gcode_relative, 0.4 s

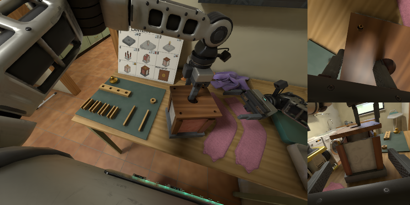R 437 -236 142, -28 96 -1, 96 28 0, 110. L 429 -51 178, 0 0 -100, -96 -29 0, 54. Base. Head 14 52. Camera 113 18 473, 60 15 -79, 24 -97 0

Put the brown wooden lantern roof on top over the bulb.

T2 G91 G1 X-1.3 Y-0.6 Z-4.9 A0.0 B0.0 C0.0 S43.9
